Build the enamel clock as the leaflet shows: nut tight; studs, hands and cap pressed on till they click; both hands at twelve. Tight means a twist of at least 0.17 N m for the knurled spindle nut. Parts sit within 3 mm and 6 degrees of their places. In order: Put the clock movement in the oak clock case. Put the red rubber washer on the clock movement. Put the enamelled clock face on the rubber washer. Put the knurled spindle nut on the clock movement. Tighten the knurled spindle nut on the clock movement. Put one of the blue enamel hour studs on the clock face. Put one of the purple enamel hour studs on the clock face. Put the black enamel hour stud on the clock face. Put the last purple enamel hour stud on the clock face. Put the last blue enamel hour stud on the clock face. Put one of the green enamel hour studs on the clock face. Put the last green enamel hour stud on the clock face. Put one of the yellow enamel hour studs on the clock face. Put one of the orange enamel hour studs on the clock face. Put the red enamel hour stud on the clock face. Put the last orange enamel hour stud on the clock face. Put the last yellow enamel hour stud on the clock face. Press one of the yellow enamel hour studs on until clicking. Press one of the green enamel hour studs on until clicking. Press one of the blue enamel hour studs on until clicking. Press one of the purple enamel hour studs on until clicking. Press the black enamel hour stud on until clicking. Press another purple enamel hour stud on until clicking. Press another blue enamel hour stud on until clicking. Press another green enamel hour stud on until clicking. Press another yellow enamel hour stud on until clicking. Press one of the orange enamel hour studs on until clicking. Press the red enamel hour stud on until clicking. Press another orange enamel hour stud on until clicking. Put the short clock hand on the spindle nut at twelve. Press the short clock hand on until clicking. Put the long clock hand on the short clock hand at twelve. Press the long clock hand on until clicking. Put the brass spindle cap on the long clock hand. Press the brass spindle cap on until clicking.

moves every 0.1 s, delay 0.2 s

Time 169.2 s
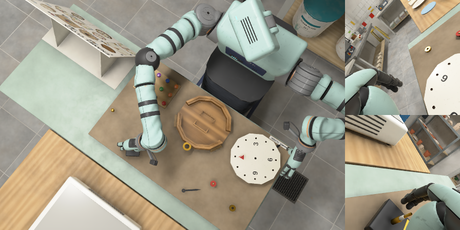C576 R465814289500600500400500506075t513495604i518583605m503584605e482760363 L609786273500600500527500596081t513510603i518411604m503410605e689758304

R500500502
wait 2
Rt500504500i500497500m500497500
Rt500506500i500495500m500495500
Rm500495500
Rt500505500i500496500m500495500
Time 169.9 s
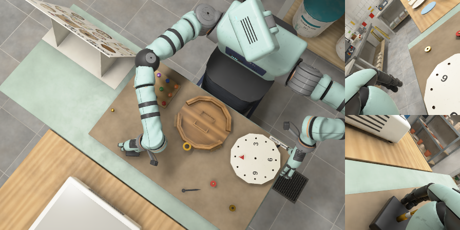C576 R465816289500600500400500506072t513497604i518581605m504582605e482761363 L609786273500600500527500596081t513510603i518411604m503410605e689758304

Rt500505500i500495500m500495500
Rt500506500m500495500
Rt500505500i500495500m500495500
Rt500505500i500495500m500495500
Rt500501500m500495500
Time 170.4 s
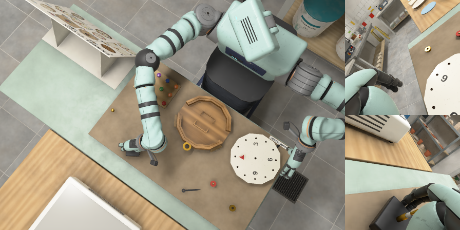C576 R465816289500600500400500506054t513506604i518573605m504573605e482761363 L609786273500600500527500596081t513510603i518411604m503410605e689758304

Rt500506500m500499500
Rt500517499i500491500m500496500
Rt501528496i500485499m500493499
Rt502529495i499483498m500491498
Rt502528494i499481497m500489498
Rt502528494
hold
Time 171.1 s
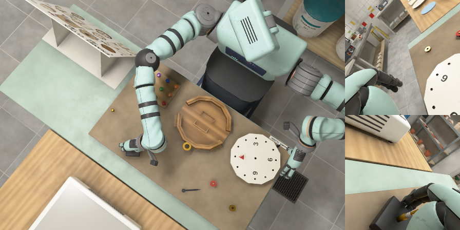C576 R465816289500600500400500506050t513509605i518572605m504572605e482761363 L609786273500600500527500596081t513510603i518411604m503410605e689758304

hold
R500488501
R501477502
R511469506500503500500
R523468511500505500500
R536478514500508500500
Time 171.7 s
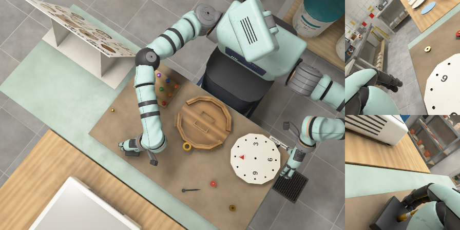C576 R466810289500600500400500506050t513509605i517571605m503572605e483756363 L609786273500600500527500596081t513510603i518411604m503410605e689758304

R544490517500510500500
R547496518501511500500
R548498518501511499500
R549498518501511499500
R549498519501511499500
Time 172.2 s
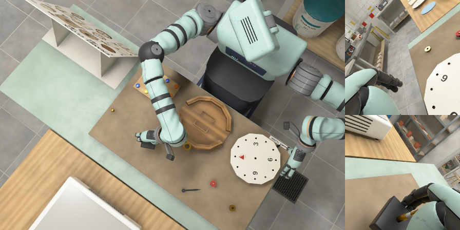C576 R487802297499600500403500522050t513509605i517571605m503572605e488747362 L609786273500600500527500596081t513510603i518411604m503410605e689758304

R548499519501511500500
R548499519500511500500e520493489
R550500519500511499500e522494488
R551500519501511499500
R550500521501510499500
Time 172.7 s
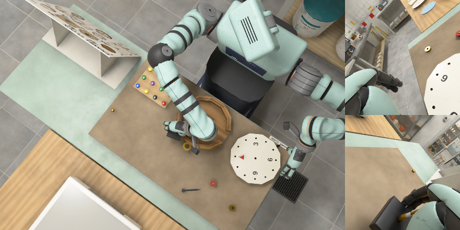C576 R514802306499600499409500542050t513509605i517571605m503572605e498742357 L609786273500600500527500596081t513510603i518411604m503410605e689758304

R547501522501510499500e520500489
R536508517500508499500
R524515511500506499500
R512518506
R503516503
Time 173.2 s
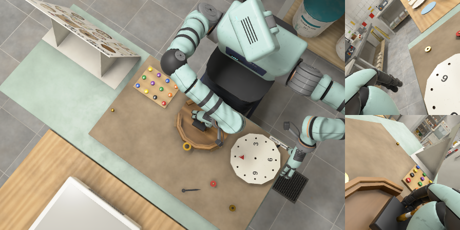C576 R537805316500600499417500556050t513509605i517571605m503572605e507745351 L610786273500600500527500596081t513510603i518411604m503410605e689758304

R500508502
R500501502
hold
hold
R498500503
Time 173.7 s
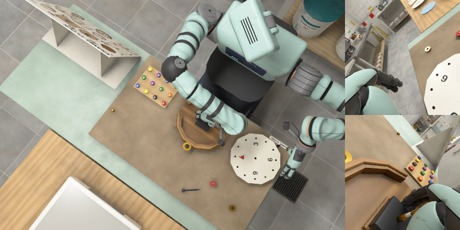C576 R539811316500600500418500558050t513509605i517571605m503572605e506749350 L609786273500600500527500596081t513510603i518411604m503410605e689758304

R497501504500501500500
R498501503
hold
hold
R501499502
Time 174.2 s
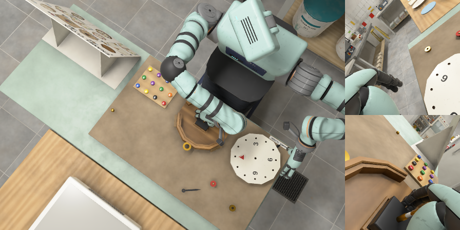C576 R538812317501600500419500558050t513509605i517571605m503572605e505749350 L609786273500600500527500596081t513510603i518411604m503410605e689758304

R500500503
hold
R499499502
R499499501
hold
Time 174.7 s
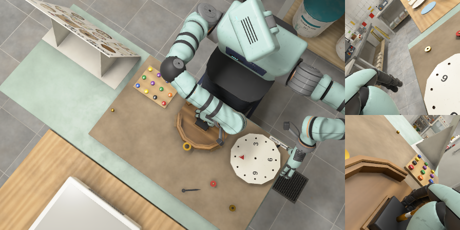C576 R538812317500600500419500558050t513509605i517571605m503572605e505750350 L609786273500600500527500596081t513510603i518411604m503410605e689758304

R500499500
R500500501
R500501502
R500502502
R500502502
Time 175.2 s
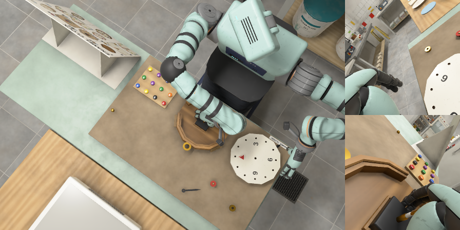C576 R538813317500600500419500558050t513509605i517571605m503572605e505750350 L609786273500600500527500596081t513510603i518411604m503410605e689758304

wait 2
Rt501522497i500486499m500492499 Lt500498501i500502501m500503500
Rt500507500i500495500m500497500 Lt500492501i500508501m500508500
Rt500499500i500501500m500501500 Lt500489501i500511501m500512500
Rt500499500i500501500m500501500 Lt500488500i500512500m500512500
Rt500499500i500502500m500502500 Lt500488500i500511500m500512500
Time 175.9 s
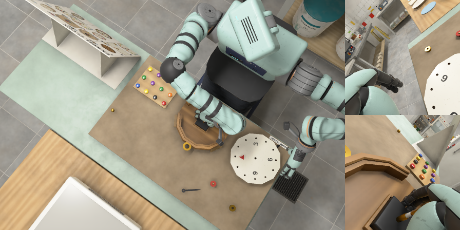C576 R538814317500600500419500559052t513507605i517571605m503572605e505751350 L609786273500600500527500596077t513505604i518417606m503416605e689758304

Rt500498500i500502500m500503500 Lt500488500i500511500m500512500
Rt500494500i500505500m500505500 Lt500497500i500501500m500502500
Rt500495500m500504500 Lt500487499i500507499m500503499
R500499502t500498500i500501500m500501500 Lt500498500i500502500m500502500
Rm500499500 Lt500496500i500505500m500505500
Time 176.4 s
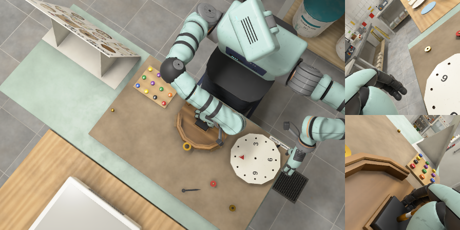C576 R538814317500600500419500558059t513504605i517575605m503576605e505751350 L609786273500600500527500596047t513491605i518431606m503431605e689758304

Li500503500m500504500
Lt501488498i500508499
Rm500499500 Lt502474493i500517496m500507498
Rm500498500 Lt500497500i500502500m500502500
R500497501 L498499501t499510502i500494501m500500501
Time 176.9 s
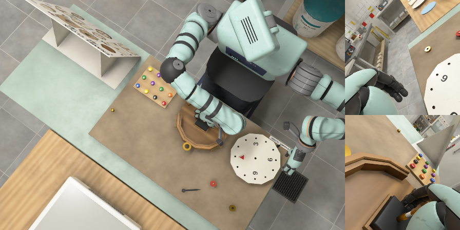C576 R538814317500600500419500558062t513502605i517576605m503577605e505751350 L609786273500600500527500596031t513480604i518439605m504435605e689758304

R500488501t500501500 L490502498
R499476503m501500500 L480505495500499500500
R494465507500497500500m500501500 L467508492
R488459512500494500500 L456511490499499500500
R477468523500490500500 L450513487499498501500e450474472
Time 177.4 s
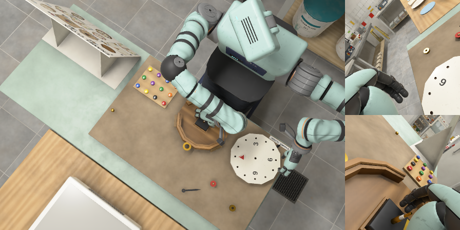C576 R538807318500600500418500558061t513502605i517576605m504575605e505743353 L603788271500600500526499597036t513485605i518436605m504436605e681750299

R467482531500486500500 L448515485500498501500
R462488533501484500500 L448515485500499501500
R461490532501483500500 L450513486499499501500
R462492531500483501500 L451513486499499501500
R462493532500483501500 L450513486499499501500
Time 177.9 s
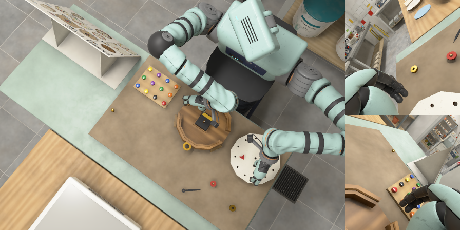C576 R522795331501600500407501537061t513503605i517576605m503576605e490732373 L576796263501600501523499597037t513486605i518436605m504436605e653740285

R462492532501483501500 L451513486499498501500
R462490532501483500500 L453513487
R460489532501484500500 L463510491499499501500
R460491534501484501500 L476505495
R463491535500483501500 L489501498
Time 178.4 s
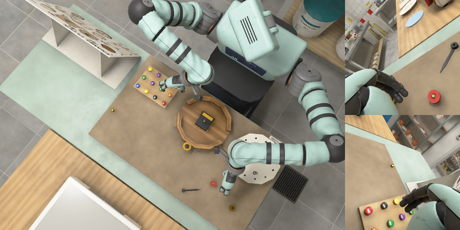C576 R503791346501600500400501508061t513503605i517576605m503576605e478729397 L552804255501600501521499598037t513486605i518436605m504436605e630742280

R465491534500484501500 L497499500
R472493527501488501500
R481496518501492501500
R490498508500496501500
R497498502500499501500
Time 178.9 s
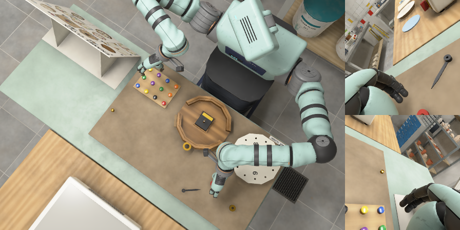C576 R483787364501600500403501477061t513503605i517576605m503576605e471743438 L545805254501600500520500598037t513486605i518436605m504436605e623744280

hold
hold
hold
hold
R502498500
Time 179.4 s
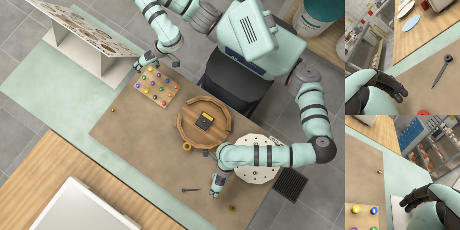C576 R481787366500600500403500475061t513503605i517576605m503576605e471744439 L545805253500600500520500598037t513486605i518436605m504436605e623744280

hold
hold
hold
L502505502
R501498501 L503512504
L503516503
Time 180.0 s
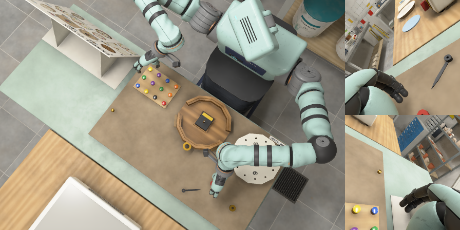C576 R481787365500600500403500475061t513503605i517576605m503576605e471744439 L545807254500600500520500598037t513486605i518436605m504436605e623744280

L503517502
L502515502
L501510502
L501504502
hold
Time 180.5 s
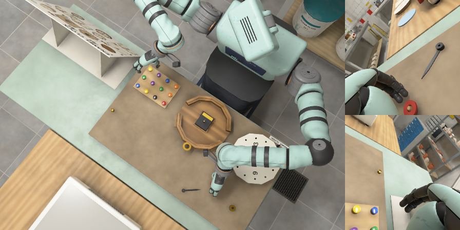C576 R481787365500600500403500475061t513503605i517576605m503576605e471744439 L546815255501600500520500598037t513486605i518436605m504436605e623747278

hold
Lt500496500i500502500m500503500
Lt500494500i500505500m500505500
Lt500494500m500505500
Lt500494500i500504500m500506500
Lt500495500i500504500m500506500
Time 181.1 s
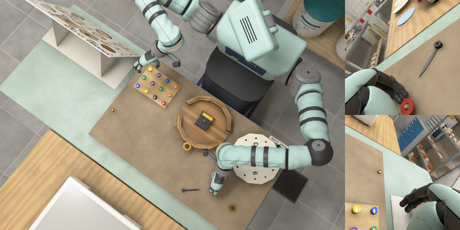C576 R481787365500600500403500475061t513503605i517576605m503576605e471744439 L546816255500600500520500598030t513482605i518439605m504440605e622748278

Lt500495500i500504500m500506500
Lt500495500i500504500m500506500
Lt500499499i500504500m500501499
Lt500495499i500502500m500502499
Lt501488496i500506498m500504498
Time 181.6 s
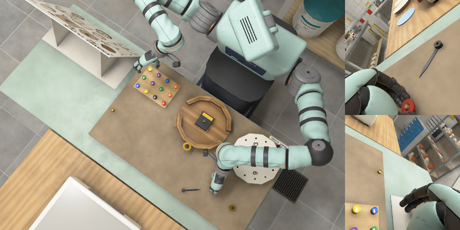C576 R481787365500600500403500475061t513503605i517576605m503576605e471744439 L546816255500600500520500598018t513476605i518444605m503446606e623748278

Lt502482494i499510496m500506497
Lt501485495i499509497m500506498
Lt501489497i500507498m500505498
Li500507498
hold
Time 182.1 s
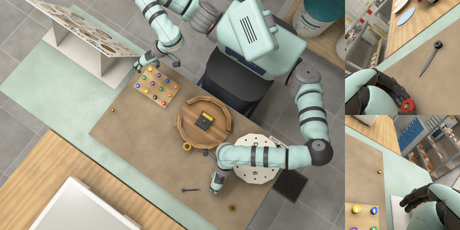C576 R481787365500600500403500475061t513503605i517576605m503576605e471744439 L546816255500600500520500598016t513474604i517445605m503447605e623748278

Lm501504499
hold
L501497500
L500487500
L499475501
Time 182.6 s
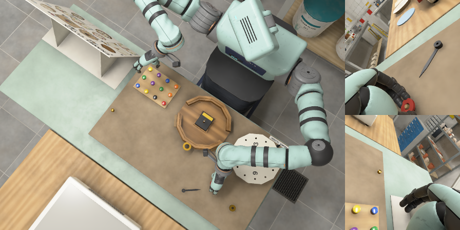C576 R481787365500600500403500475061t513503605i517576605m503576605e471744439 L546815255500600500520500598016t513474604i518445605m504447605e623748278

L500465506500498500500
L500460515500497500500
L499469531500495500500
L498483546500492500500t501487496i500508498m500505498
L497492553500491500500t501485495i499509497
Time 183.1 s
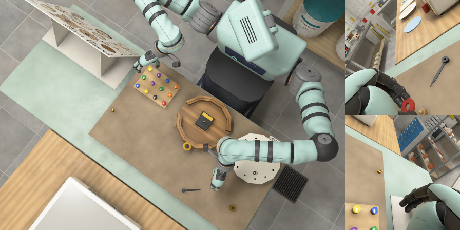C576 R481787365500600500403500475061t513503605i517576605m503576605e471744439 L545800259500600500517500599016t513474604i518445605m504447606e623741281

L496495555500491500500t501484495i499511497m500506498
L495497554500491499500
L494499553501491499500
L492500553501491500500
L491501554501491500500
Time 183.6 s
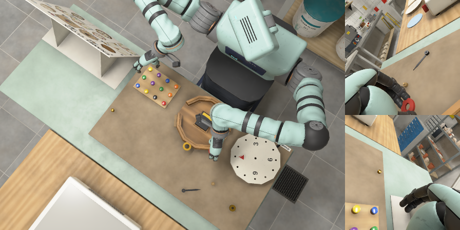C576 R481787365500600500403500475061t513503605i517576605m503576605e471744439 L542797291500600500499500600015t512474604i517445605m503447605e609731290

L492501553501491500500
L495501548500492500500
L497504533500495500500
L499507517501498500500
L501506506t502487496i500509497m500505498
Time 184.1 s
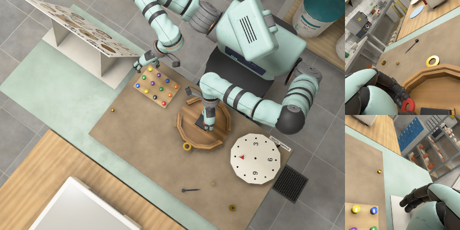C576 R481787366500600500403500475061t513503605i517576605m503576605e471744439 L538798316500600499484501599015t512474604i517445605m503447605e592729302

Lt501489497i500507498m500504498
hold
hold
L502504500m501503499
L502510499
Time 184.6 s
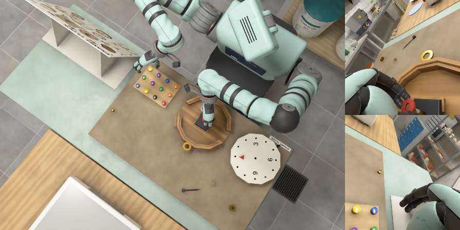C576 R481787365500600500403500475061t513503605i517576605m503576605e471744439 L538800317500600500484500599016t513474604i518445605m503447605e591730302

L502513498
L501512498
L501507499
L501502499
L502500500
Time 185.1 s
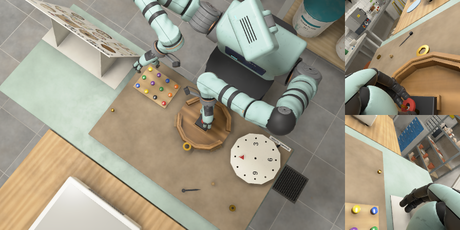C576 R481787365500600500403500475061t513503605i517576605m503576605e471744439 L538806317500600500484500599016t513474604i518445605m504447605e589733300

L503500502
L502500502
L500500501
L500500499
L502500498
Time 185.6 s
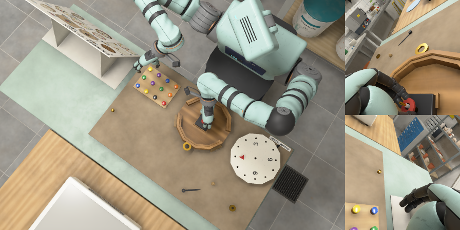C576 R481787365500600500403500475061t513503605i517576605m503576605e471744439 L538807317500600500484500599016t513474604i518445605m504447605e589734300

L503501499
R502498500 L502503501
L501504501
L501504500
L502503500
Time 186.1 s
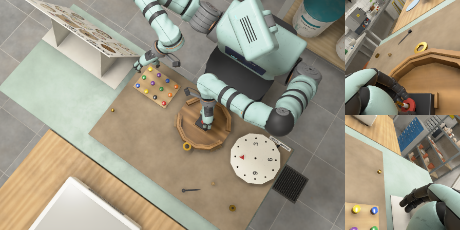C576 R481787365500600500403500475061t513503605i517576605m503576605e471744439 L538809317500600500484500599016t513475604i518445605m504447605e588735300

L502502501
hold
Lt502488496i499508497m500504498
Lt502486496i499509497m500505498
Lt502485495i499510497
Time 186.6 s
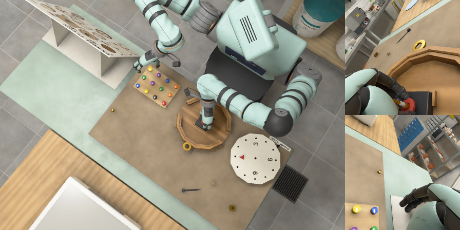C576 R481787366500600500403500475061t513503605i517576605m503576605e471744439 L538810317500600500484500599016t513474604i518445605m504447605e588736299

Rt500502500i500497500m500497500 Lt502488497i500508498m500504499
Rt500507500i500492500m500492500 Lt501496499i500503499m500501499
Rt500511500i500488500m500488500 Lt500501500i500499500m500499500
Rt500511500i500488500m500488500 Lt500502500i500499500m500498500
Rt500510500i500490500 Lt500503500i500498500m500498500
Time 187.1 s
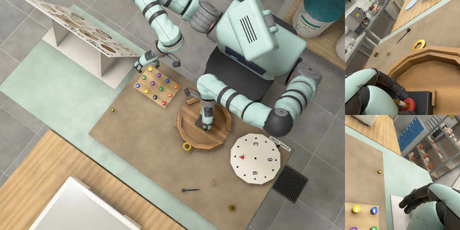C576 R481787365500600500403500475052t513506605i517571605m503571605e471744439 L538810317500600500484500599016t513474604i518444605m503447605e588736299

Rt500508500i500495500m500495500 Lt500503500i500498500m500498500
Rt500503500i500497500m500496500 Lt500507500i500494500m500493500
Rt500500499m500499500 Lt500513500i500488500m500488500
Rt500506498i500494499m500497499 Lt500514500i500487500m500487500
Rt500502500i500499500m500499500 Lt500513500i500489500m500489500
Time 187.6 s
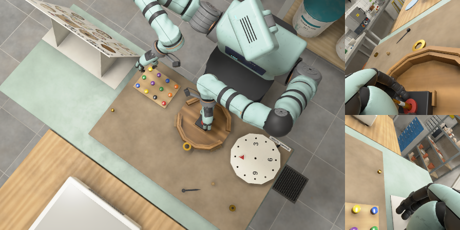C576 R481787365500600500403500475029t513518605i517559605m503560605e471744439 L538810317500600500484500599029t513480604i517438605m503440605e588736299

Rt500505499i500497499m500498499 Li500493500
Rt500499500i500502500m500501500 Li500499500
Rt500499500 Lt500498500i500505500m500502500
Rm500501501 Lt500495500m500504500
Re497504498 Li500506500
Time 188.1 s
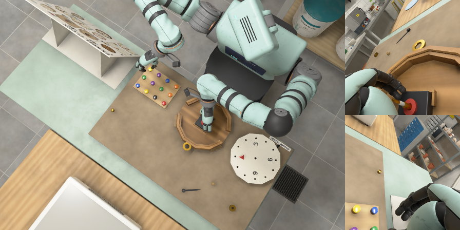C576 R481787365500600500403500475024t513521604i517557605m503558605e471744439 L538810317500600500484500599051t513492604i518428605m503430605e588736299

R503498500 L502498500t500493500i500503500m500501500
R511499496498504498500 L501488501t501487499i500508500m500502500
R521500491496510495500 L502476499501499500500t501481497i500511499m500505499
R534502486494515492500 L510472485506499501500t500502500i500500501m500501500
R543504482492519490500 L519475469511498503500i500496500m500499501
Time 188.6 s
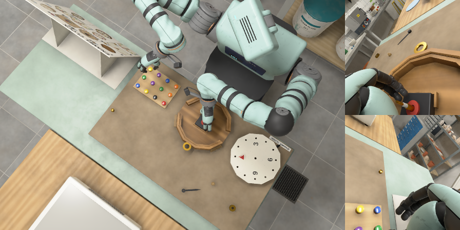C576 R484787364502600498402502480026t513520604i517558605m503559606e470744437 L538807317500600500484500599034t513482604i517437605m503434605e588735300

R547505479491521489500 L529486458515498504500t499511502
R547506477490521489500 L534497454517498504500
R547506477490521489500 L535501452518497504500i500499500
R546505479491522488500 L533500452518497504500
R546505480491522488500 L533499454518497504500
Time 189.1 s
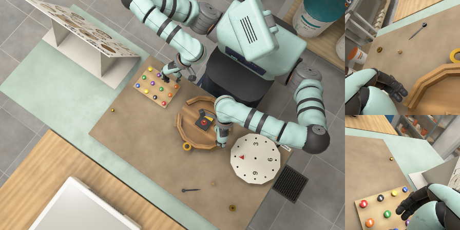C576 R508790352516596478403519515026t513520604i517558605m503559606e471736413 L551800298493596525481474595039t512486605i518435605m503434605e614735286

R546505481490521488500 L533500456518497504500
R546505480490521488500 L534501455518497504500
R547506478490521488500 L534501454518497504500
R548506477490521488500 L533501454517497505500
R548506477490521489500 L532500456517497505500
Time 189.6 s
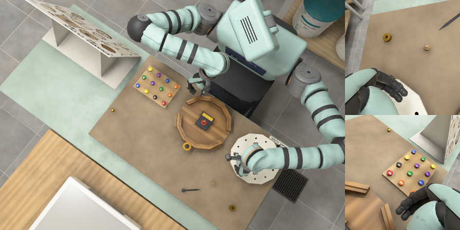C576 R533793340521586454423543546026t513520604i517558605m503559606e477739383 L569800273484581557480441578040t512487605i518435605m503434605e644746280

R548506478490521489500 L532500458517498504500
R548506478490521488500 L531502459516498504500
R548504479490521488500 L523508470511498502500
R547503479489521488500 L514512482505499501500
R547504478489521488500 L506507493
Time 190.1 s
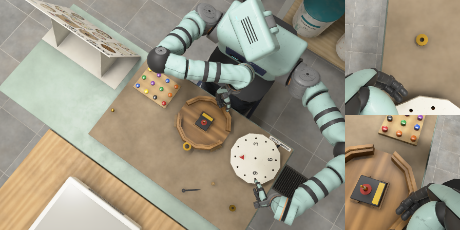C576 R559797327514573433456565562026t513520604i517558605m503559606e494747358 L586801249474556578483417554040t512487605i518435605m503434605e650753279

R547505477489521488500
R547506477490521489500 L500499502
R545507479490519490500
R533509485493513493500
R519510492496506496500e516518493 L499498502
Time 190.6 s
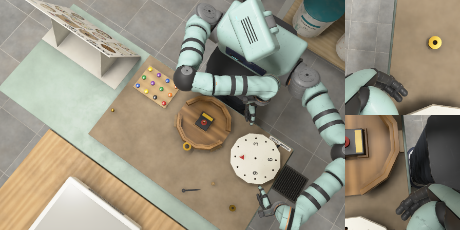C576 R585800314496558419496581559026t513520604i517558605m503559606e517755344 L589804246473554580483416552040t512487605i518435605m503434605e649755278

R508506497e507517495
R502501500e501508498
hold
hold
hold
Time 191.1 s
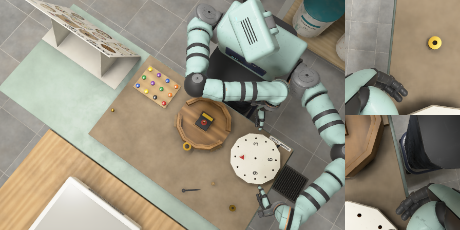C576 R592804310492555417505584555026t513520604i517558605m503559606e527761341 L588804246473555579483416552040t512487605i518435605m503434605e649755278

hold
R498499501 L499498502
L498498502
hold
hold
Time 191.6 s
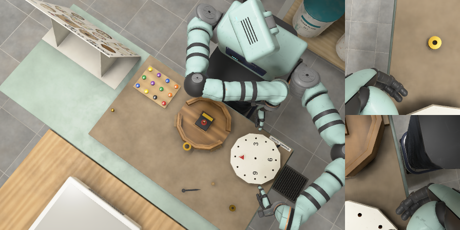C576 R592804310492555417505584554026t513520604i517558605m503559606e526761341 L588804246473554580483416552040t512487605i518435605m503434605e649755278

hold
R499506501t500504501i500496501m500495500 L500506505500503500500t500494500i500505500m500506500
R498513501t500505499i500497499m500497499 L499513509500505500500t500489500i500511500m500511500
R499516498500499500500t500501500i500499500 L498515512500506500500t500495499i500503500m500502499
R500514495t500503499i500497499m500498499e499508499 L497513513500506500500t500499500i500501500m500502500
R500509492t501511497i500492498m500495499e500501500 L498508514500505500500t500497500i500503500m500504500
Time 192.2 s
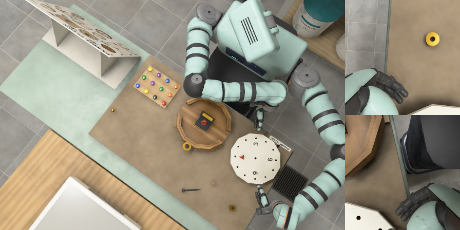C576 R591807310492554417505584554021t513523604i517556605m503556605e526763340 L588807248476554581485416552030t512482605i518439605m503439606e649757277

R499503490t500499500i500501500m500501500e501499500 L498502515500503500500t501495500m500503500
R498500490t500508498i500496499m500498499e499500500 L498500515500503500500t501488497i500508498m500504498
R498499491t499495502i500503502m500501501 L498499512t500498500i500502500m500502500
R499499494t500503500i500498500m500498500 L499498507500501500500t500496499i500502500m500502500
Rt501510497i500493498m500496499 Lt499504501i500499501m500500501
